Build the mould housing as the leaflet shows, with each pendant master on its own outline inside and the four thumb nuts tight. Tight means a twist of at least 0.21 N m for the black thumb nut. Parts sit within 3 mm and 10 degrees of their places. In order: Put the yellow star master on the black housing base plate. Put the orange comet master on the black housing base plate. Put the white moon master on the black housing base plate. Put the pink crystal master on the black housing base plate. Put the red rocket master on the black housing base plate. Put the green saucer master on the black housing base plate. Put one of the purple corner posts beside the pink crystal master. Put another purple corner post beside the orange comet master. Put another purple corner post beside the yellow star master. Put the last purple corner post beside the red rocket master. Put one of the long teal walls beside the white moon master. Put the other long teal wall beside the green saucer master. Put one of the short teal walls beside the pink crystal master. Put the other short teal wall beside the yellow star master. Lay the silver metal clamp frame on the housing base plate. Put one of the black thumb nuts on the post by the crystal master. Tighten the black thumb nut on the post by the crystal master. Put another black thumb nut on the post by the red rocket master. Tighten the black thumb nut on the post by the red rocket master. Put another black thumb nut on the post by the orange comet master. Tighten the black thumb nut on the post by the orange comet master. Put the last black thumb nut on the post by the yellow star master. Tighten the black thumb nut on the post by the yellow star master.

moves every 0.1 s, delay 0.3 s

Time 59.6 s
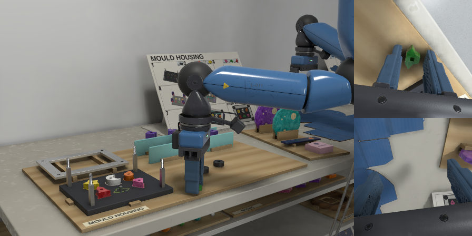C513 R610554601501600500423500436094e651520537 L510584452500600500476500403031e590523445

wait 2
L501494500
L500487500500501500500
L496475499500507500500
L491465498500515500500
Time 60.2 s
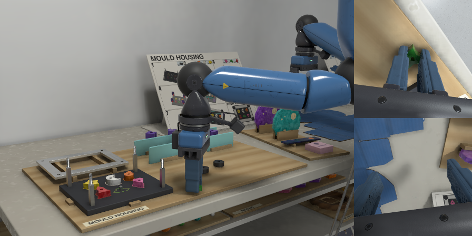C513 R610554601501600500423500436094e651520537 L510584452500600500476500403018e590523445

L483462497500528499500
L476464495500541499500
L472476495500547500500
L471489495500548500500
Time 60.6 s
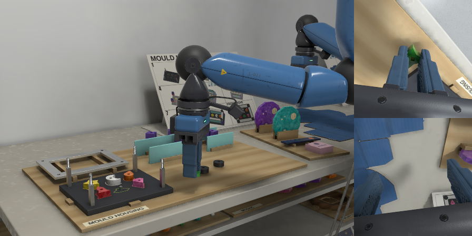C513 R610554601501600500423500436094e651520537 L508573452499600500465500406018e588524445

L471496495500549500500
L471499495500550500500
L472500495500549500500
L472502494500549501500
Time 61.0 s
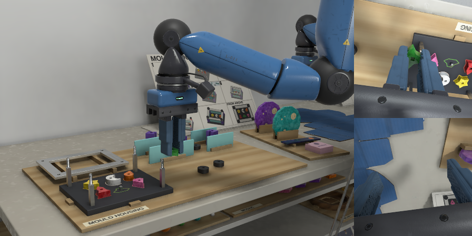C513 R610555601501600500423500436094e651520537 L497563450500600500414500449018e574523446

L472509494500549501500
L473518494500548501500
L476527495500544501500
L480530496500536501500
